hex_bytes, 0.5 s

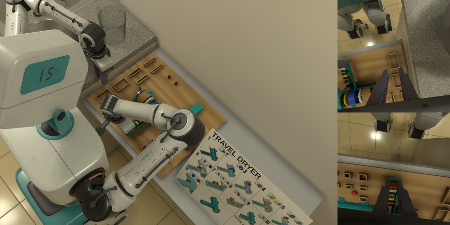R -78 1211 549, 14 98 14, -68 -1 73, 19. L -182 1123 726, 0 100 0, -64 0 77, 28. Base. Camera 1279, 7 89 46, 100 -7 0

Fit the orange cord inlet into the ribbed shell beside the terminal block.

80A7F786B8157FC80FFFF800800800800800800C85800800800
